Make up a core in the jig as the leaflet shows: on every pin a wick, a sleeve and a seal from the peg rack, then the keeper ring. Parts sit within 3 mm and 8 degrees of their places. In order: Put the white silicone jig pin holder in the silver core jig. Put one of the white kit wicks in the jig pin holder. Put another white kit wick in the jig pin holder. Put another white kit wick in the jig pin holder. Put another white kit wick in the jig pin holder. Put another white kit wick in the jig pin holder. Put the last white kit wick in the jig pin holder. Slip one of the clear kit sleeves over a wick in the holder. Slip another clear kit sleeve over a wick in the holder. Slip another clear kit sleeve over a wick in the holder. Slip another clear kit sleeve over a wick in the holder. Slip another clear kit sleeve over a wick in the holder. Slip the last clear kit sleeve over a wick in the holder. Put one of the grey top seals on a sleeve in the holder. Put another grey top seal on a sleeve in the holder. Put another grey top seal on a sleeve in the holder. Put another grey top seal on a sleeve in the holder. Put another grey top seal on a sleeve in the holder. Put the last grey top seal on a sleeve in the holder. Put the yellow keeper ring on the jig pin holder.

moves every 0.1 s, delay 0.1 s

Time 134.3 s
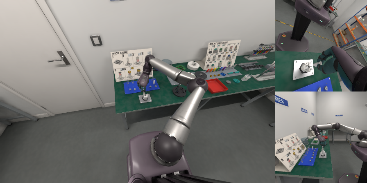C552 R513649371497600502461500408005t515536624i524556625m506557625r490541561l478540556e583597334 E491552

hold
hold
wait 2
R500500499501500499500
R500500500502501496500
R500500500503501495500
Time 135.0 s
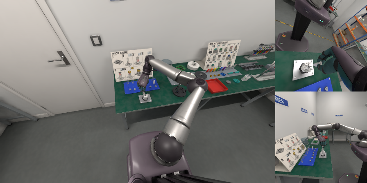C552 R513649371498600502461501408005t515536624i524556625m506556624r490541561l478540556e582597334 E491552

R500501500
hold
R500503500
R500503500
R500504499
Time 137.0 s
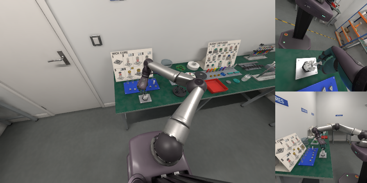C552 R513656371502600504460505408005t515536624i524556625m506557625r490541561l478540556e582598335 E491552

Rt500502500i500499500
Rt500499500i500499500m500499500
Rt500498500i500502500m500502500
Rt500496500i500505500m500505500
Rt500492500i501511500m500510500r500500501l500500501
Ri500509500r500500502l500500502
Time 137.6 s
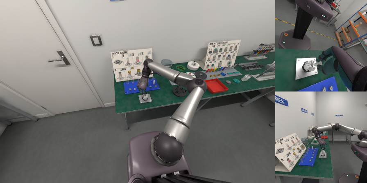C552 R513656371502600504460505408012t515533625i524559625m506560625r490541561l478540556e582598335 E491552

Rm500504500r500499503l501499503
Rr500499503
Ri499500500r500500502
Rr500500502l500500501
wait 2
R500499499
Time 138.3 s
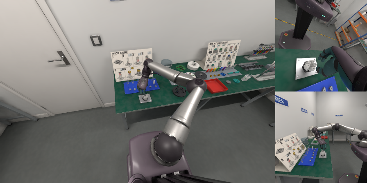C552 R513656371502600504460505408024t514527625i523566625m506566625r490540566l479539559e582598335 E491552

R500498499
R500497499
R500497499
R500497499
hold
hold
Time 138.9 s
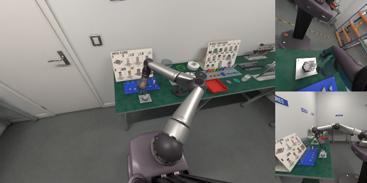C552 R513656371502600504460505408024t514527625i523566625m506566625r490540566l479539559e582598335 E491552

hold
R505499508i500501500m501501500
R510499517500501500500e496505504
R517497528500505500500e495506505
R521495535500510501500
R525494539500515501500
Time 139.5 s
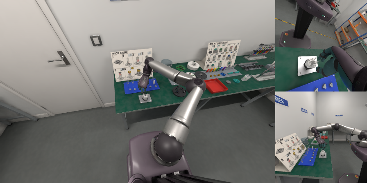C552 R516655377502600504458504410025t514527625i523567625m507567625r490540566l479539559e581599336 E491552

R527494540499518501500
R528497541499520500500
R529500542499521500500
R530503545499521500500
R531505548500521501500
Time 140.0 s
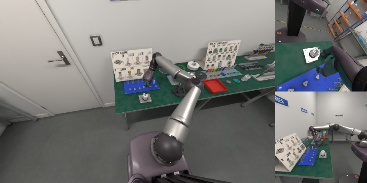C552 R527654394501600502436502423025t514527625i523567625m507567625r490540566l479539559e578601338 E491552

R533509550500521501500
R532514550500521501500
R529518546500521500500
R523520539500519500500
R516523526500514500500
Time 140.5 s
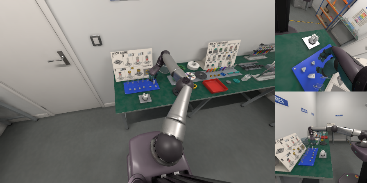C552 R539659413500600500417500445025t514527625i523567625m507567625r490540566l479539559e566608345 E491552

R509524514
R504524505
R501520501
R500515500
R500510499
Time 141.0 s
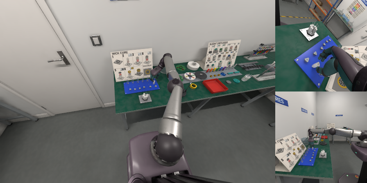C552 R543668419500600500412500453025t514527625i523567625m507567625r490540566l479539559e560613348 E491552

R500506499
hold
hold
hold
hold
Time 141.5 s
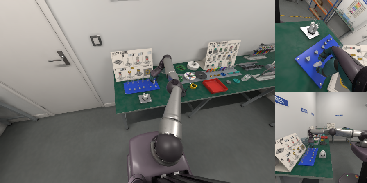C552 R543670419500600500412500453025t514527625i523567625m507567625r490540566l479539559e560614348 E491552

R501499498t501506500i500495500m500495500
hold
R502499498t500506500i500495500m500495500
Rt500505500i500495500m500495500
Rt500505500i500495500m500495500
Rt500505500i500494500m500495500
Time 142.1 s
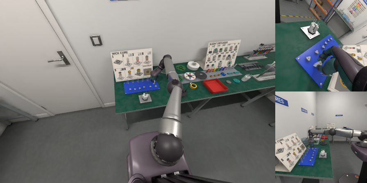C552 R543670419500600500412500453010t515535625i524560626m507560625r490540566l479539559e560614348 E491552

Rt500502500i500498500m500499500
Rt500506498i500498499m499498499r500500499l500500499
Rr500500497l500500498
Rt500507498i499497499m500496499l501500497
Rm500495499r500500497
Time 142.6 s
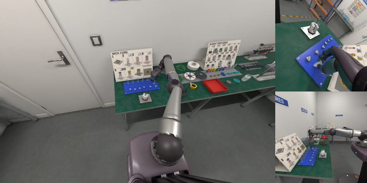C552 R543670419500600500412500453006t515537624i524558625m506559626r490540564l479539557e560614348 E491552

hold
Ri500497499m500497498r500501498l500501499
hold
hold
R500499498
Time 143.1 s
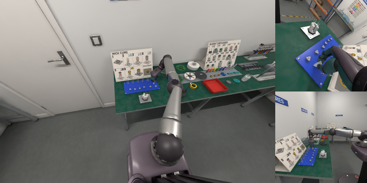C552 R543670419500600500412500453005t515537625i524557625m506558625r490541561l479540556e560614348 E491552

hold
hold
hold
R500494498
R501489498
R502483499
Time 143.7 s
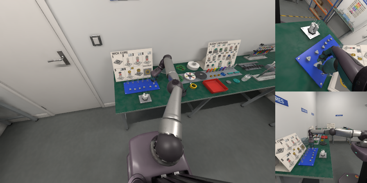C552 R543669419500600500412500453005t515537625i524557625m506558625r490541561l479540556e561614347 E491552

R502479498
R500475497
R498473495e508489497
R494472488500497500500
R489470481500494500500
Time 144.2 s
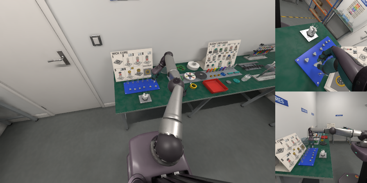C552 R544661418500600500412500453005t515537625i524557625m506558625r490541561l479540556e563609346 E491552

R485469472500489500500
R480470465499486501500
R478474459499483501500
R477478456499482501500
R477484456499482501500
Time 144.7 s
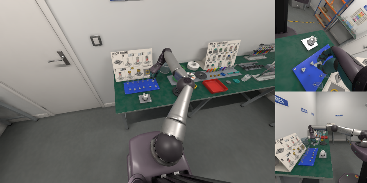C552 R537650407500600500421500439005t515537625i524557625m506558625r490541561l479540556e575602340 E491552

R477488457499482501500
R476493455499482501500e513486488
R475496452499482501500e511484488
R473499451499482501500
R473500453499482501500
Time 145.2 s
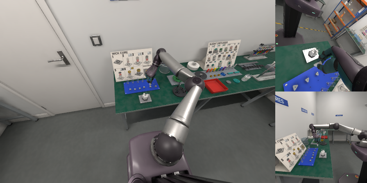C552 R527646389499600499439499421005t515537625i524557625m506558625r490541561l479540556e581595334 E491552

R477502461499484501500
R482503471499486501500
R489505482499491501500
R494506491
R497506496
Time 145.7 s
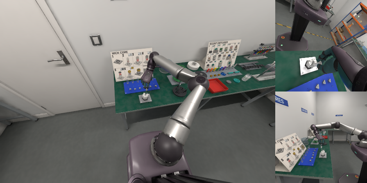C551 R520646380498600498455498411005t515538625i524557625m506558625r490541561l479540556e582592336 E491552

hold
R500502499
R500501499
hold
hold
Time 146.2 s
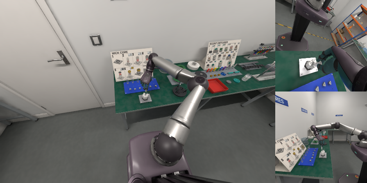C551 R520647379498600498456497410005t515538625i524557625m506558625r490541561l479540556e582593337 E491552

hold
hold
R500500499500504498500
R500500500500508496500
R500501500500508496500
R500502500
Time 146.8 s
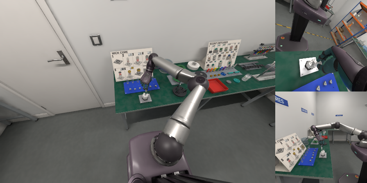C551 R520648379501600498450498413005t515538625i524557625m506558625r490541561l479540556e582592336 E491552

R500503499t501505499
R500503498
R501503498
R501504499
R501505500
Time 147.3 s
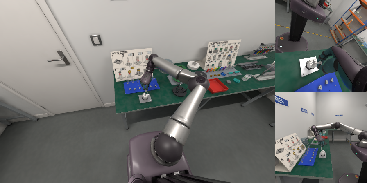C551 R520649379502600497449499414005t515538625i524557625m506558625r490541561l479540556e583592336 E491552

R500506500
R500506500
R500506499
R500506499
R499507499
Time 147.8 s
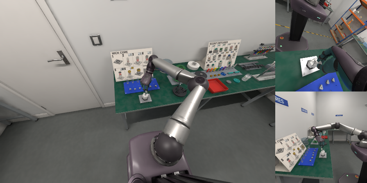C551 R520652379502600497449499414005t515538625i524557625m506558625r490541561l479540556e583593336 E491552

R499507498
R499507498e501507502
R500507498
R501506499
R501504499
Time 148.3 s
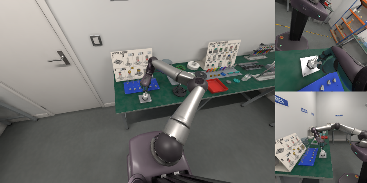C552 R519656376502600497449499414005t515538625i524557625m506558625r490541561l479540556e582597334 E491552

hold
hold
hold
hold
Rt500502499i500499500m500499500
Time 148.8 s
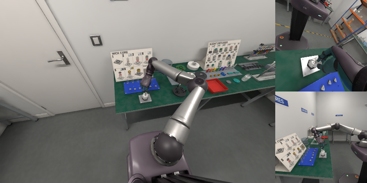C552 R519656376502600498449499414004t516538625i524557625m506558625r490541561l479540556e583597334 E491552

Rt500499500i500500501m500500501
Rt500498500i500502500m500502500
Rt500496500i500504499m500504499
Rt500489500i501511500m500510500r500500501l500500501
Rt500491500i500510500m500510500r500500502l500500502
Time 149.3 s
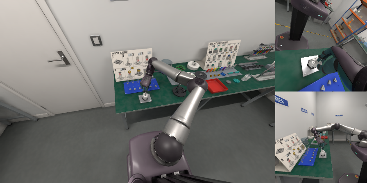C552 R519656376502600497449499414014t515533625i524562625m507563625r490541561l479540556e583597334 E491552

Ri499505500m500504500r500499503
Ri499500500r500499503l500500502
Rm500498500r500500502
Rr500500502
R500499499l500499501
R500497499
R499496500
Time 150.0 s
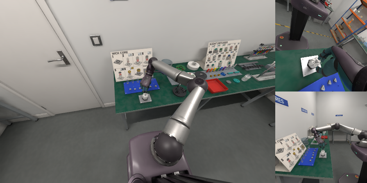C552 R519656376502600497449499414025t515527625i524566626m506566625r490540566l478539559e583597334 E491552

R499496500
hold
R500498499
hold
hold
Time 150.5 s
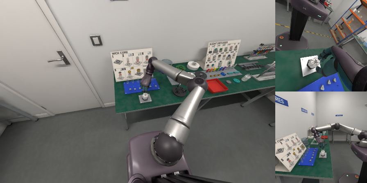C552 R519655376502600497449499414025t515527625i524566626m506566625r490540566l478539559e582597334 E491552

hold
Ri500502500
Rt499491501i499511502m499493496
Rt499477502i497525502m499482478
Rt500467499i496532499m499480463
Rt501471497i493526496m498488460
Rt501482496i493516496m500495474
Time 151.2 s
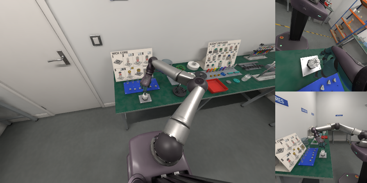C552 R519655376502600497449499414062t515496625i520600626m505545588r490540566l478539559e582596334 E491552

Rt500492498m501498489
Rm501499495
hold
R500500498500499500500t500513502i499489502
R500500496501498500500t500512502
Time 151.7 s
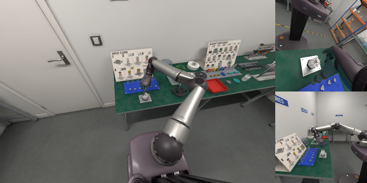C552 R519655376502600497449499414068t515491624i515603625m506543575r490540566l478539559e582596334 E491552

R499501494501497500500t500514501i500487501
R499501492501496500500t500509500i500489500
R499501492500496501500t500508499i500491499
R499502492500495501500t500501500i500498500m500500499r500500499l501500500
R499503492500495501500t500501500i500498500m501500500r499500500
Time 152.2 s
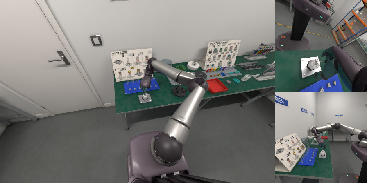C552 R519656374501600498453499412043t515507625i515585625m506543574r490540566l478539559e583596334 E491552

R499504493501494500500t500502500i500496500
R499505494501493500500t500505500i500494500m500500498r500500498l500500498
R499506495501493500500t500499500i500499500m499500500r501500500l500500501
R498507495501492501500t500501500i500502500r500500501l500500501
R499507496501493501500m500500501r500500501
